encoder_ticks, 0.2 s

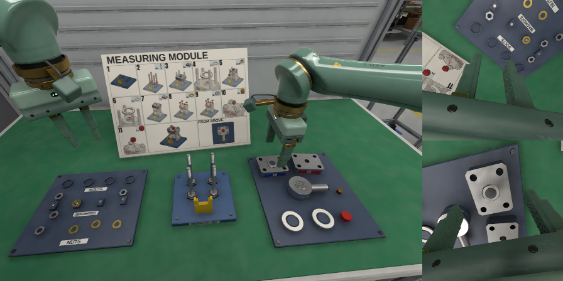R joints 110 33 -102 89 -114 101 -72, 549 -172 76, 0 0 -100, 100 9 0, 82. L joints 129 51 -105 106 -108 112 -129, 480 255 183, 1 0 -100, -57 82 -1, 30. Torso joints 264. Base. Camera 181 0 438, 75 0 -67, 0 -100 0
3298,2428,893,3066,756,3199,1233,82,3512,2631,856,3253,814,3328,580,30,264,0,0,2048

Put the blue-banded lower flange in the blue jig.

3290,2430,892,3067,752,3189,1235,82,3512,2631,856,3253,814,3328,581,30,264,0,0,2048
